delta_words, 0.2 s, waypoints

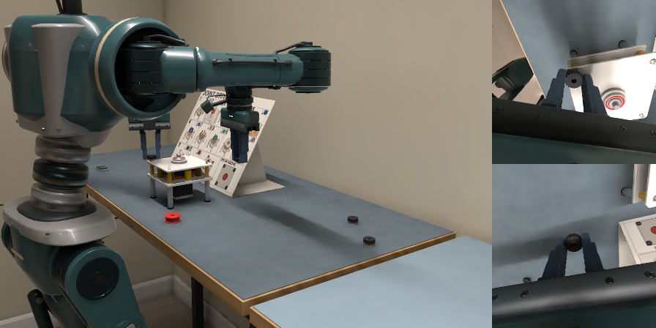R -16 308 1313, 0 100 0, -55 0 84, 23. L -262 330 1436, 1 100 -1, 99 -1 16, 24. Base. Camera 455, 0 24 97, 100 0 0

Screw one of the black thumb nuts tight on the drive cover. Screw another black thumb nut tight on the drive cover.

R right 0 close 11 L right 0 cw 20 close 3 B500500500
